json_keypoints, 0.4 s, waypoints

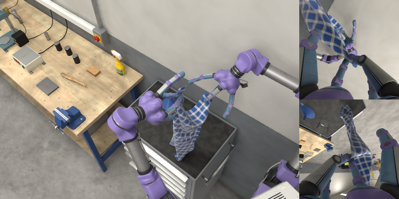R 487 -369 532, 39 49 -78, -12 87 48, 0, tips 0 -8 181, 115 0 177, -1 9 183, -115 0 177. L 548 -188 699, -29 -92 -27, 96 -28 -8, 1, tips 0 9 181, 116 0 177, -1 -12 183, -116 0 177. Camera 166 390 1640, 40 -43 -81, -80 -60 -7
{"right": {"points": [440.6, -427.5, 626.0, 488.3, -377.8, 527.2, 485.9, -360.4, 536.8], "thumb": [0.0, -7.7, 180.8], "index": [115.2, 0.1, 177.5], "middle": [-0.9, 8.7, 183.1], "ring": [-115.3, 0.1, 177.4]}, "left": {"points": [582.7, -77.8, 732.0, 557.9, -190.7, 698.4, 538.2, -185.1, 700.1], "thumb": [0.0, 8.6, 180.8], "index": [115.7, 0.2, 177.0], "middle": [-0.6, -11.5, 183.0], "ring": [-115.7, 0.0, 177.2]}}

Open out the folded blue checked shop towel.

{"right": {"points": [412.9, -439.0, 660.2, 477.8, -408.7, 563.4, 474.7, -389.9, 569.3], "thumb": [0.0, 9.6, 170.4], "index": [115.9, 0.1, 176.9], "middle": [-0.4, -18.4, 168.2], "ring": [-115.8, 0.1, 177.3]}, "left": {"points": [567.8, -72.1, 726.9, 544.6, -186.0, 695.3, 525.4, -180.8, 696.9], "thumb": [0.0, -7.8, 171.2], "index": [116.2, 0.2, 176.7], "middle": [0.0, 15.4, 167.0], "ring": [-116.3, 0.0, 177.0]}}
